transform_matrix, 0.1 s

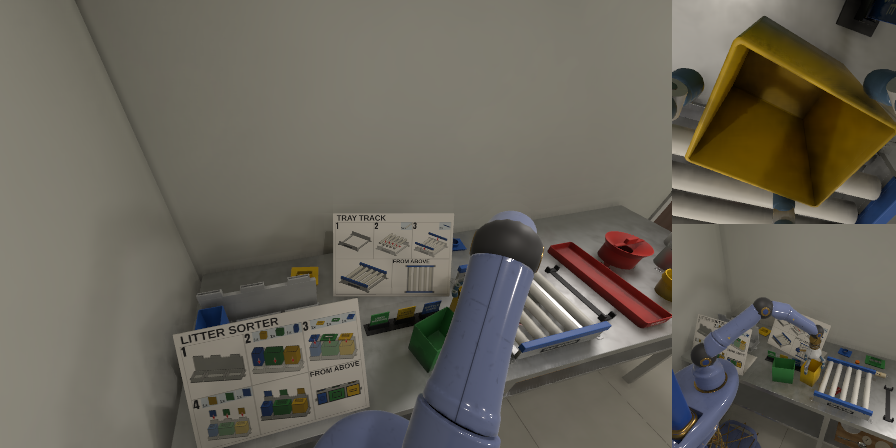R 441 -412 117, 0 0 -100, 98 -19 0, 111, tips 0 -64 147, 55 32 147, -55 32 147. Base. Camera 24 131 828, 77 -18 -61, -23 -97 0
matrix: 0.195 0.981 -0.005 0.441 0.981 -0.195 -0.001 -0.412 -0.002 -0.004 -1.000 0.117; gripper: 0.111; thumb: 0.000 -0.064 0.147; index: 0.055 0.032 0.147; middle: -0.055 0.032 0.147
base: 0.000 0.000 0.000

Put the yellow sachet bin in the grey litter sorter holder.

matrix: 0.195 0.981 -0.004 0.441 0.981 -0.195 -0.001 -0.412 -0.002 -0.004 -1.000 0.117; gripper: 0.093; thumb: 0.000 -0.055 0.147; index: 0.045 0.027 0.147; middle: -0.046 0.026 0.147
